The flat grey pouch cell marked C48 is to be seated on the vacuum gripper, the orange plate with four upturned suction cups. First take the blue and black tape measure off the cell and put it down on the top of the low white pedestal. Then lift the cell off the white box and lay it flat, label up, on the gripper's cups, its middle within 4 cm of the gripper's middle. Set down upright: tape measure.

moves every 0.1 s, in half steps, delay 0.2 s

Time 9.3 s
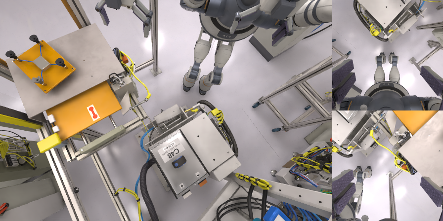C572 R478593348499600500402499522120e534565371 L575589340500600500403500522120e634564349

hold
R500502498
R494506491499502502500
R485516479495506505500
R474528463492510508500e497504497
R468538444489514513500e497504497
R463546427483520514500e497504495
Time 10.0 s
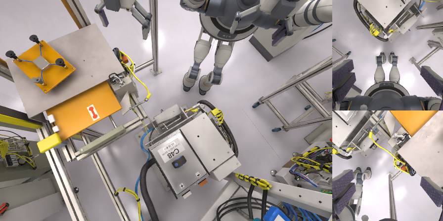C572 R476594346498600499403498524120e533566370 L575589340500600500403500522120e634564349

R461554409475524516500e498508490
R461562390469530516500e498510490
R469564374460534514500e500512490
R478564359453540510500e501514489
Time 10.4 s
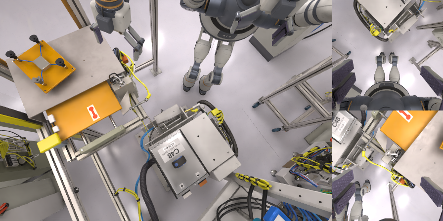C572 R469604333488599490407493537120e532567369 L575589340500600500403500522120e634564349

R492562350444544506500e503512489
R505556344438548499500e503512489
R521548344432550490500e503512489
R537538349425552481500e504510491
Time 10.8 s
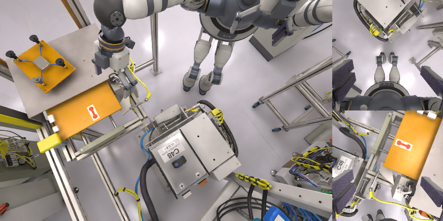C572 R464617306476592467421501561120e530571366 L575589340500600500403500522120e634564349

R548526360423554472500e504510493
R558516375421554464500e502508493
R562506394422552459500e501508494
R565496412423552453500e499506496
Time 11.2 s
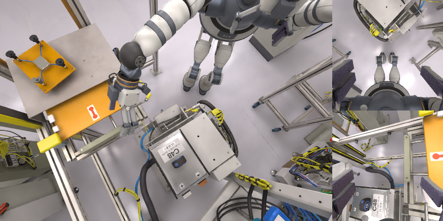C572 R470626276469572439450543576120e531575363 L575589340500600500403500522120e634564349

R563490431426548450500e495508495
R561484448430546449500e493506496
R557484463436540450500e491508496
R549484480443538454500e491508496
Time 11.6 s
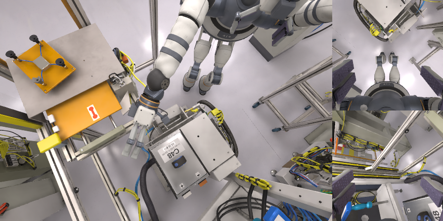C572 R482626258460546421496585552120e532577361 L575589340500600500403500522120e634564349

R543486489449532459500
R534484498456528465500
R527488502464522470500e499506496
R521492503473516476500e497504497
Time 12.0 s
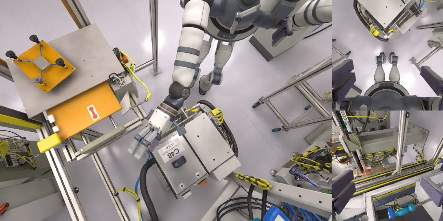C572 R492623253450527418534593510120e531579360 L575589340500600500403500522120e634564349

R513496503482512484500e497504497
R507496502490506492500
hold
hold
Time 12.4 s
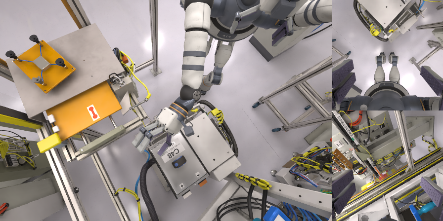C572 R497621254443520420550585486120e531579359 L575589340500600500403500522120e634564349

hold
R507516513499492506460 L499516469493506504460
R516534525499484513460 L495534437486512510460
R523546535498476517460 L490548410479516515460
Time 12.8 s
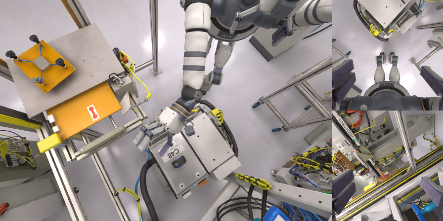C572 R497621254443520420551585484120e531579359 L575589340500600500403500522120e634564349

R524550539498472519500 L483552399474520519500e536534460
R527554545498468519500 L480554396470522520460e537540460
R533562550497466519500 L479556396468522520475e537544460
R536568555497466519500 L477556397470522520500
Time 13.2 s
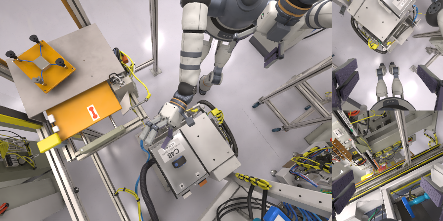C572 R501628260453513413543590490120e528577361 L573597324491599488406495533100e639569343

R537570557497468519500 L473554399470522522500
R540572560497468521460 L471554398470522522500
R540572562497468521460 L471554400470520522500e525554467
R540570562497468521500 L469558400470520520500e519560467
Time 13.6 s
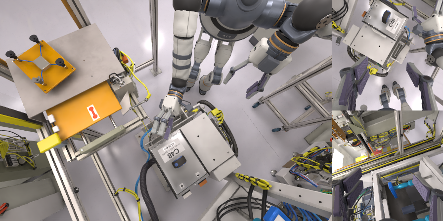C572 R508641271472506404532595497085e523580360 L568609304475593472413491548075e645578336

R538568561497468519500 L466560403470522520500
R536562555497468519500 L464562406470522520500
R530554548497468521500 L465562408470522522500
R523540534497470521500 L465562410468522522500e506574476
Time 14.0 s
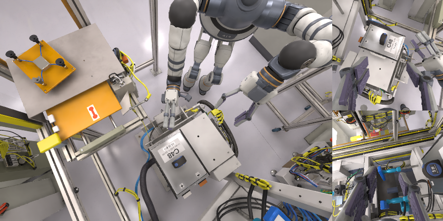C572 R516655284493502400518598500045e521589356 L562620284458582460422491562075e648589329

R516526523498472519500 L464562412468522522500e494580477
R510518514498476515500 L461564417470520522500e485580481
R506510509499484511500 L459560426474518519500e472578488
R503504505499490506500 L463552441477514516500
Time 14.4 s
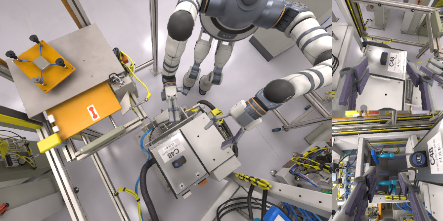C572 R521663292514501401504600501045e520597353 L555633266441567454434495575075e648603324

R500502502 L469542458484510512500
R500502500 L482522478489504507500
L493508489495500503500
hold
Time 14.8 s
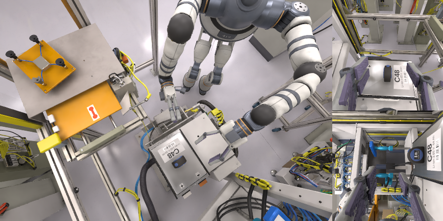C572 R522664293522501402499600501045e520598353 L548644255430554453444499583075e641616323

hold
hold
R498504500 L499502502
R498514500e482512502 L499512504e502486500
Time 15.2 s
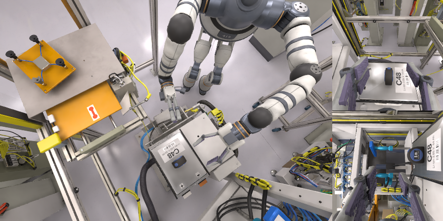C572 R522665293522501402499600501045e520598353 L547645253429552452444500583075e640617323

R498528500e467524506 L500528502502500500500e500486500
R498542500e461536508 L502544500e498494499
R500552500e460548506 L500554500e495508497
R500552500e466548504 L500552500e495512497
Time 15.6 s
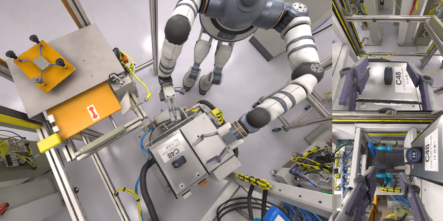C572 R521667293522501402499600501045e517601353 L547648254429552452444500583075e640616323

R500548500e472546503 L500548500e495516497
R500546500502500500500e476544502 L500546500e497520495
R500538500e480536503 L498538500e497518497
R500542500e480542501 L498542500e495520497
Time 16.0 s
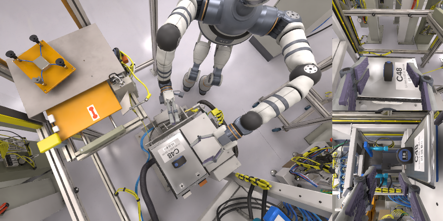C572 R521678293521501402499600501045e510611354 L547659254429552452444500583075e640618322

R500540500e482542500 L500540500e497520497
R500542498e482542500 L500540500e495520497
R498544500e481548498 L500544500e495522497
R500546500e479548499 L500546500e495522497
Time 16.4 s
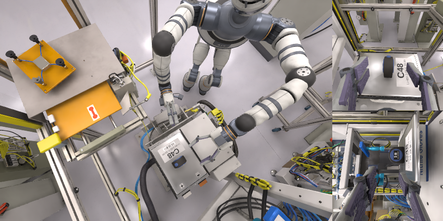C572 R522686293521502402500600502045e506619354 L547668254429552452444500583075e639622321

R500542500e477546499 L500544500e493522496
R500540500e478546501 L500540500e495520497
R498536500e478540501 L500536500e493518498
R500534500e476540504 L500532500e494514499
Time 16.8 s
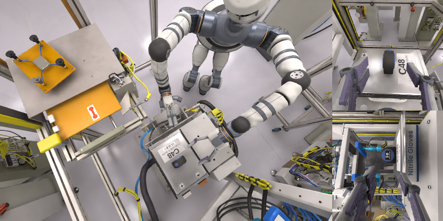C572 R521695293521502402500600502045e502628354 L547676254429552452444500583075e638626321

R500530500498500500500e473538507 L500530502e494514499
R500518500e472528511 L500516500498500500500e496508501
R500506500e476516512 L500504502e497500503
R500498500e486504510
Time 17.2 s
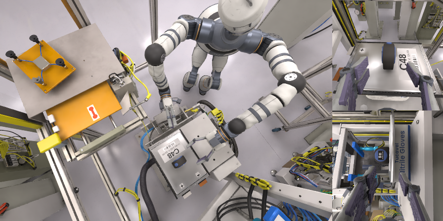C572 R521702293521502402499600502045e497636355 L547683254429552452444500583075e637629320

hold
L500504500
hold
hold
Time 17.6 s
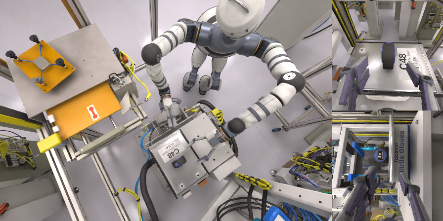C572 R521703293521501402499600501045e494638357 L547683254429551452444500583075e636629321

L490510492
L470522480
L458532473
L458534471
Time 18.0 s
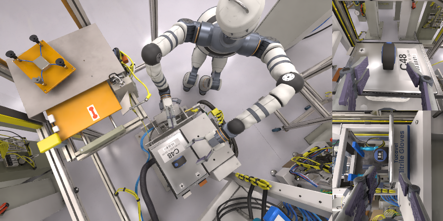C572 R521703293521501402499600501045e494638357 L545684253429551452444500583075e636630320

L463530474
L465528476
L470524479
L475520481
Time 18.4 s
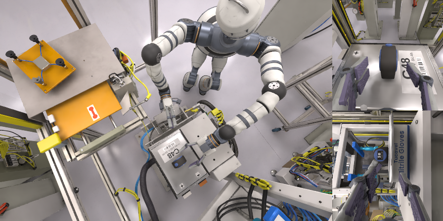C572 R521703293521501402499600501045e494638357 L537691248429552452444500583075e628643318

L482514486
hold
hold
hold
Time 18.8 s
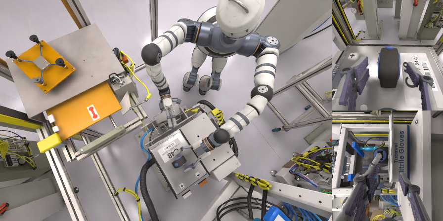C572 R521703293521501402499600501045e494638357 L533694245429552452444500583075e621653318

hold
L500502500500500500460
L500502500500500500460
L500500500500500500460
hold
L500500500500500500460
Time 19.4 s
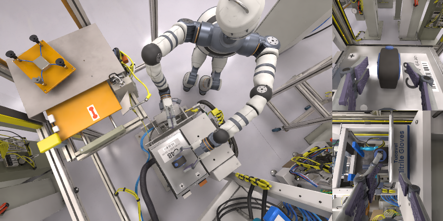C572 R521703293521501402499600501045e494638357 L533694244429551452444500583075e621653319

L500502500500500500460
L502502500500500500465
hold
hold
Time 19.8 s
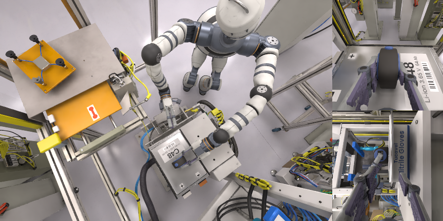C572 R521703293521501402499600501045e494638357 L533694244429551452444500583034e621653319

hold
L524480513
L550462527
L578454541
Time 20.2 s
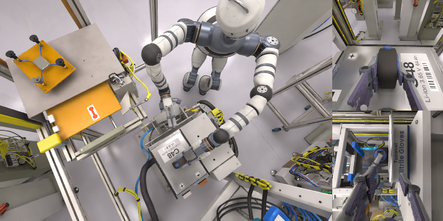C572 R521703293521501402499600501045e494638357 L533694245429551452444500583032e621653318

L591470552
L602490555
L605506557
L595528553
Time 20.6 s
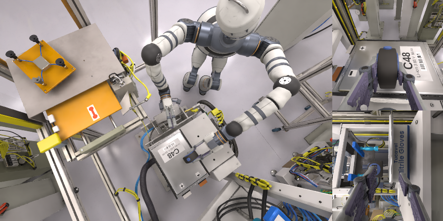C572 R521703293521501402499600501045e494638357 L549688253429551451443501582032e635634319

L588544548
L578564542
L567578539
L546584530
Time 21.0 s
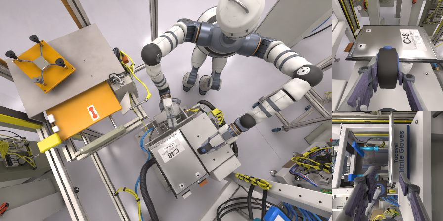C572 R521703293521501402499600501045e494638356 L568694263429551451444500583032e647622324

L527576518
L513562509
L505544503
L500522500
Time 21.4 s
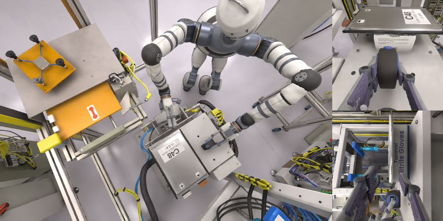C572 R521703293521501402499600501045e494638357 L577710268429551452444500583032e649626322

hold
hold
L500506502502500500522
hold
hold
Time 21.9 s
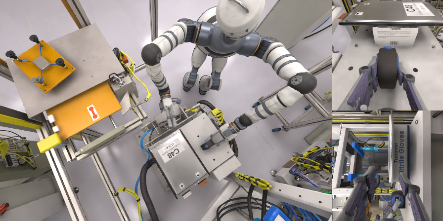C572 R521703293521501402499600501045e494638357 L577713268429551451444501583032e648629320

hold
hold
hold
hold
L500500500
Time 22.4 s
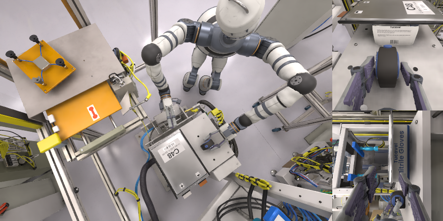C572 R521703293521501402499600501045e494638356 L577714268429552452444500583054e648630320

R499500496
R494506475
R490512449 L502498501
R486514427 L518486514
R484510419 L537470526
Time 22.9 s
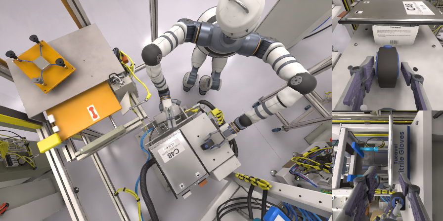C572 R520704290521501402499600501045e494638356 L577714268429552452444500583054e648630320

R490506424 L551448533
R496504435 L551438531500498500500e610476535
R501502444 L542438527e642512535
R504500448 L533444525e640538533
